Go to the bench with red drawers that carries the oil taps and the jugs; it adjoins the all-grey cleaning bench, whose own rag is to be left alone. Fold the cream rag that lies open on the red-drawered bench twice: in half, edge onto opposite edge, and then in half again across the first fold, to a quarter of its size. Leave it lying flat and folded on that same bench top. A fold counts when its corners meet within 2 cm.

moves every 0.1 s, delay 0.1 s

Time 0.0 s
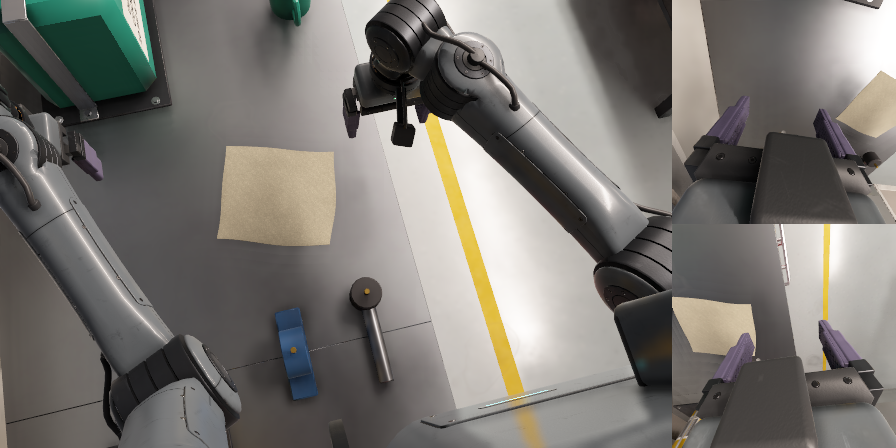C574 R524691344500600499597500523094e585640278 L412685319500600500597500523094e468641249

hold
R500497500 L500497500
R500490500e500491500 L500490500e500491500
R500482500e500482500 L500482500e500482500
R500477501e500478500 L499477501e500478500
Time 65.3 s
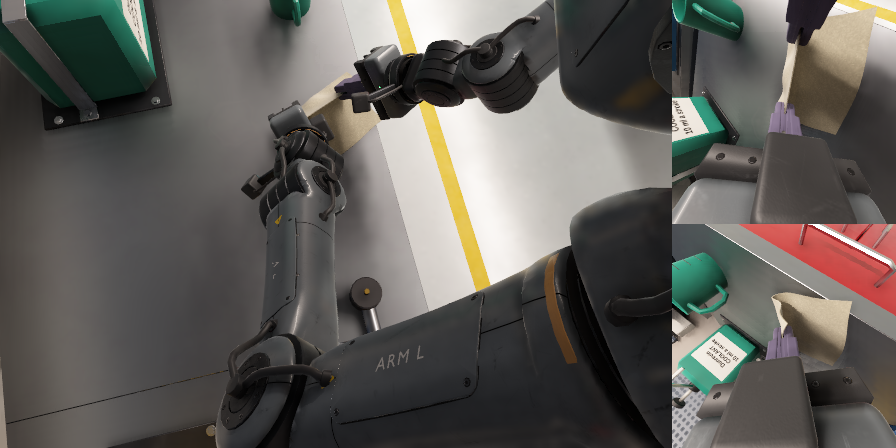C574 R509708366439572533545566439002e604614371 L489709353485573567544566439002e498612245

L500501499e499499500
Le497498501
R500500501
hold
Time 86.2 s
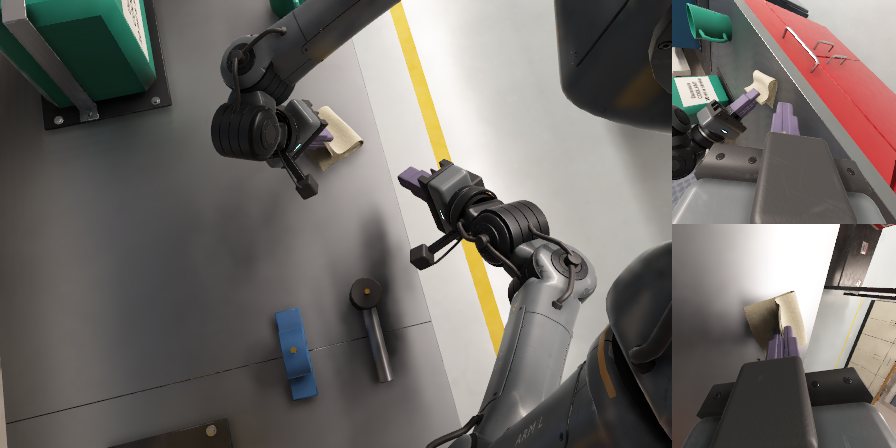C574 R501714349546581535564442550003e535628373 L532702328454567559541575447000e534622228

R496505497502500498500
R496504498501500498500
hold
hold
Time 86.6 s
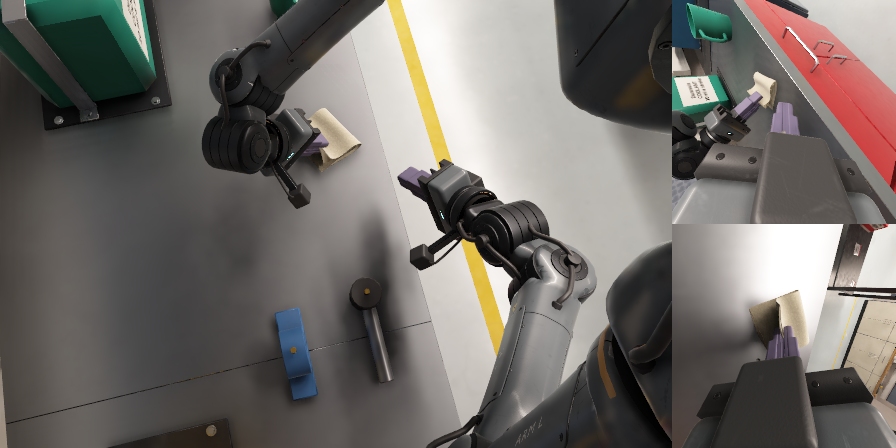C574 R499716347549579537562438548003e528625371 L532702328454567559541575447000e534622228

hold
hold
hold
L491501510
L481503519
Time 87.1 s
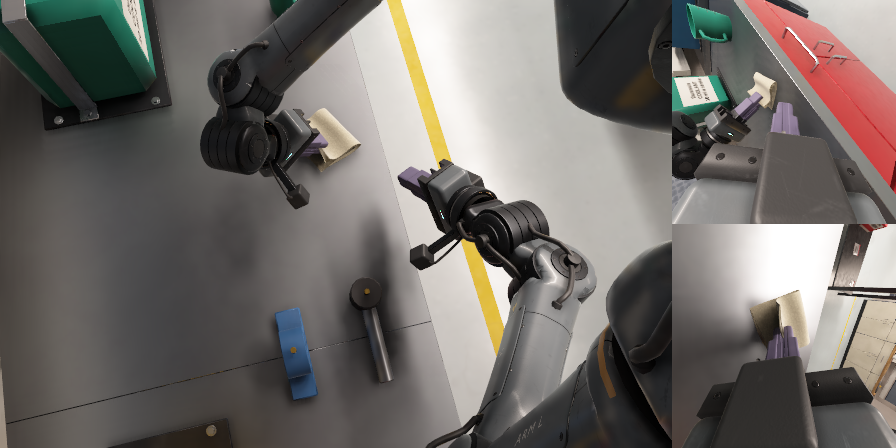C574 R500716347549579537562439548003e528625371 L532703329455567559541574447000e533622229

L478504523
L481506520
L482506519
L482506519
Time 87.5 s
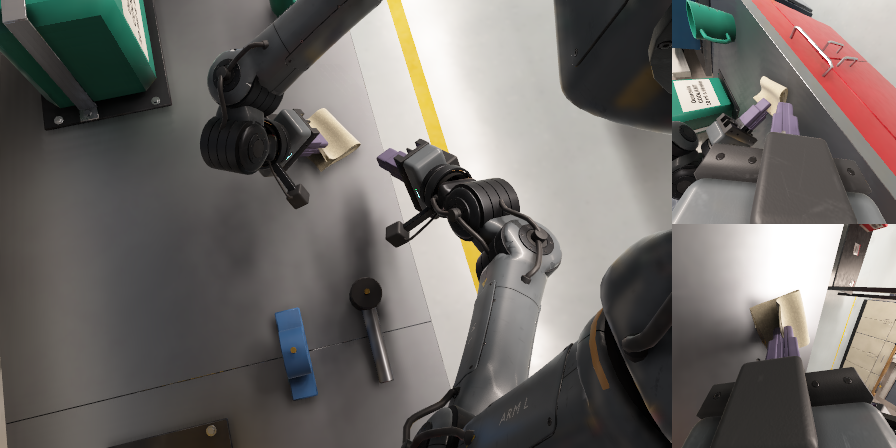C574 R500716347549579537562439548003e528625371 L522705338454567559541575447000e529624236

L483507518
L484507517
L484509517
L484510516e492502517
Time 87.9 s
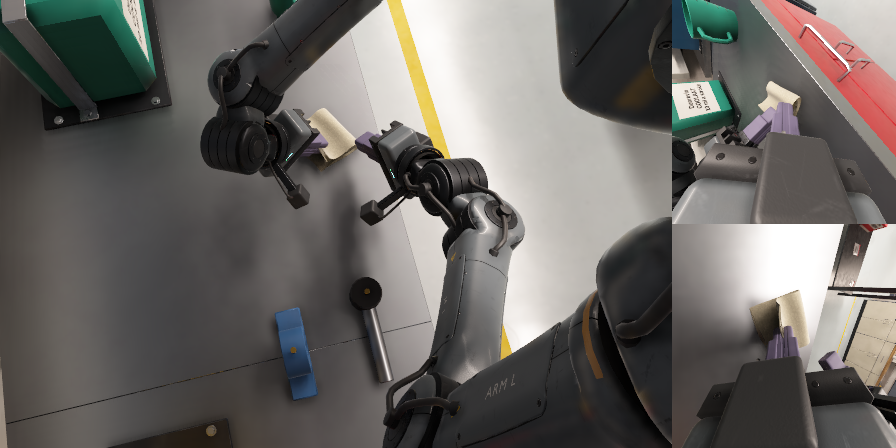C574 R499716347549579537562439548003e528625371 L515708346454567559541575447000e527625242

L487510513
L492510509
L497510505
L498509503
